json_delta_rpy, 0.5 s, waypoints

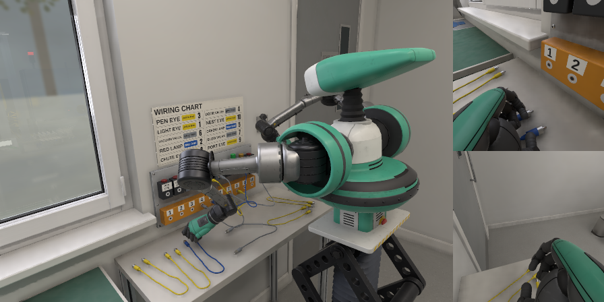R 448 -197 282, 44 -30 -85, -57 -82 0, 10, tips 17 29 106, 17 65 108, 6 43 74, -10 40 66, -21 39 59. L 511 269 33, 51 -14 -85, -27 -96 0, 12, tips 17 -28 106, 18 -66 108, 6 -43 74, -10 -40 67, -21 -39 60. Base. Camera -371 810 666, 74 -61 -27, -65 -76 -5

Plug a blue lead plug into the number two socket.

{"right": {"position": {"x": 0.0, "y": 0.1, "z": -0.2}, "thumb": {"thumb_x": 0.0, "thumb_y": -0.3, "thumb_z": 0.4}, "index": {"index_x": -0.3, "index_y": 0.4, "index_z": -0.1}, "middle": {"middle_x": -0.1, "middle_y": 0.2, "middle_z": -0.5}, "ring": {"ring_x": -0.1, "ring_y": 0.0, "ring_z": -0.4}, "little": {"little_x": -0.5, "little_y": 0.0, "little_z": -0.3}}, "left": {"position": {"x": 3.0, "y": -1.2, "z": -7.2}, "thumb": {"thumb_x": -0.1, "thumb_y": 0.2, "thumb_z": 0.1}, "index": {"index_x": -0.1, "index_y": -0.1, "index_z": 0.0}, "middle": {"middle_x": 0.0, "middle_y": 0.1, "middle_z": 0.0}, "ring": {"ring_x": 0.0, "ring_y": 0.0, "ring_z": 0.1}, "little": {"little_x": 0.4, "little_y": 0.1, "little_z": -0.7}}}
